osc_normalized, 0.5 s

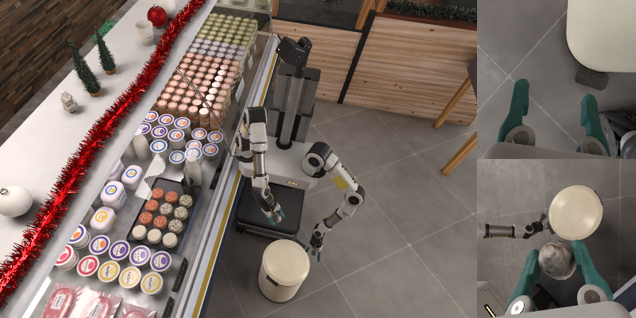R 388 43 682, 12 50 -86, 74 -63 -26, 41. L 315 299 207, 40 2 -92, -37 -91 -18, 71. Camera 1104 2 2007, -60 -13 -79, -24 97 3

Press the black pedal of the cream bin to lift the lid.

[-0.002, -0.001, -0.282, 0.000, 0.000, 0.000, 0.13, -0.002, 0.001, -0.284, 0.000, 0.000, 0.000, -0.97]
